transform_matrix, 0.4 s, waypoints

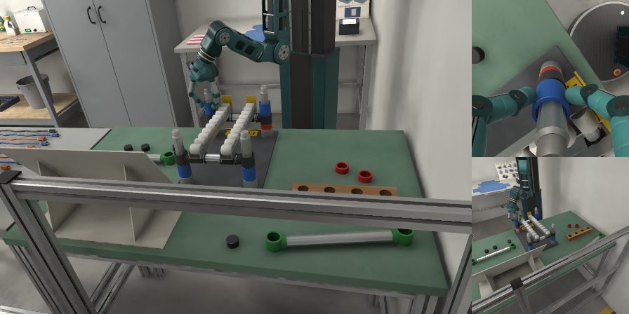R 375 -76 141, 0 0 -100, -80 60 0, 37, tips 0 -26 153, 24 14 153, -24 14 153. Base. Camera 1109 865 664, -55 -63 -54, -70 71 -11
matrix: -0.596 -0.803 0.000 0.375 -0.803 0.596 -0.004 -0.076 0.003 -0.003 -1.000 0.141; gripper: 0.037; thumb: 0.000 -0.026 0.153; index: 0.024 0.014 0.153; middle: -0.024 0.014 0.153
base: 0.000 0.000 0.000

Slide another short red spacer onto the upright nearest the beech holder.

matrix: -0.570 -0.822 -0.001 0.376 -0.822 0.570 -0.004 -0.066 0.003 -0.002 -1.000 0.223; gripper: 0.050; thumb: 0.000 -0.033 0.153; index: 0.029 0.017 0.153; middle: -0.029 0.017 0.153
